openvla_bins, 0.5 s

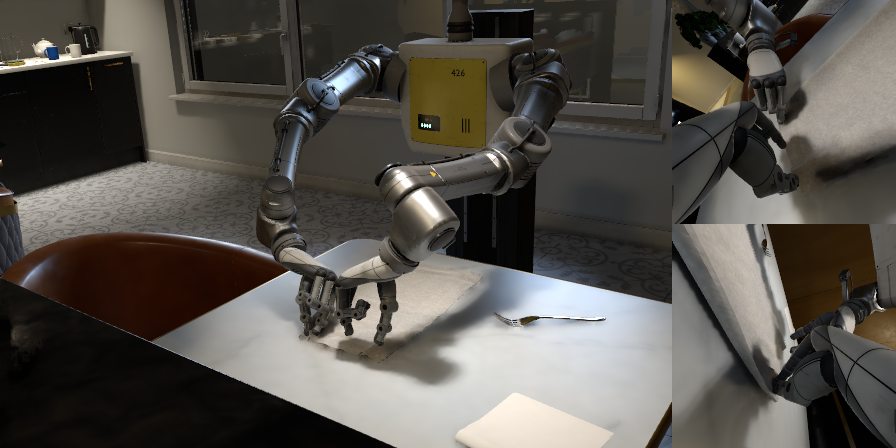R -41 181 1217, -11 93 -36, 81 -12 -57, 0, tips 17 43 134, 18 59 135, 7 49 68, -11 47 60. L 47 177 1144, -4 98 21, 83 15 -54, 26, tips 14 -21 134, 16 -80 135, 7 -47 80, -11 -44 71. Camera 588, -6 -94 -33

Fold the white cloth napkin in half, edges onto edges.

128 128 128 128 128 128 0 128 128 128 128 128 128 128 128 128 128 128 128 128 129 129 128 128 128 41 128 124 128 128 131 128 127 128 128 128 128 128
